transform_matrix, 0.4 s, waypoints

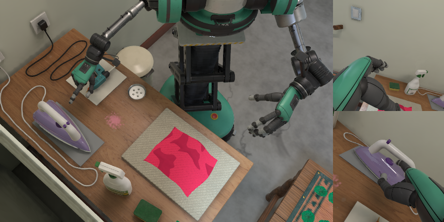R 192 -548 97, 16 -15 -98, 73 -64 22, 4, tips 50 73 99, 27 143 97, 6 40 64, -9 38 58, -20 35 57. L 501 10 435, -11 -80 -59, -95 26 -18, 96, tips 15 12 123, 21 -106 124, 4 -106 125, -13 -107 122, -28 -104 102. Camera 880 -322 1260, -44 8 -90, 9 99 5
right matrix: 0.658 0.735 0.164 0.192 0.753 -0.642 -0.148 -0.548 -0.004 0.221 -0.975 0.097; gripper: 0.004; thumb: 0.050 0.073 0.099; index: 0.027 0.143 0.097; middle: 0.006 0.040 0.064; ring: -0.009 0.038 0.058; little: -0.020 0.035 0.057
left matrix: -0.298 -0.949 -0.106 0.501 -0.544 0.260 -0.798 0.010 0.784 -0.181 -0.593 0.435; gripper: 0.096; thumb: 0.015 0.012 0.123; index: 0.021 -0.106 0.124; middle: 0.004 -0.106 0.125; ring: -0.013 -0.107 0.122; little: -0.028 -0.104 0.102

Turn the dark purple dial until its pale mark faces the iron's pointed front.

right matrix: 0.625 0.762 0.169 0.250 0.781 -0.610 -0.136 -0.580 -0.001 0.217 -0.976 0.064; thumb: 0.049 0.073 0.098; ring: -0.010 0.038 0.058; little: -0.021 0.037 0.055
left matrix: -0.298 -0.949 -0.106 0.502 -0.544 0.260 -0.798 0.009 0.784 -0.179 -0.594 0.435
